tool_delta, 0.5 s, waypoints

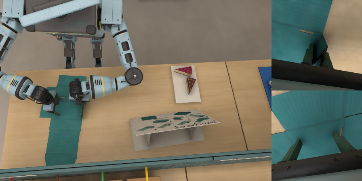R -397 1334 424, 21 98 -1, 3 0 100, 85. L -255 1326 451, 0 100 0, 100 0 -3, 19. Base. Camera 2090, 5 93 37, 100 -5 0

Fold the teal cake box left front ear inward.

R502500509501500500499 L501493488500500500542 B500500500
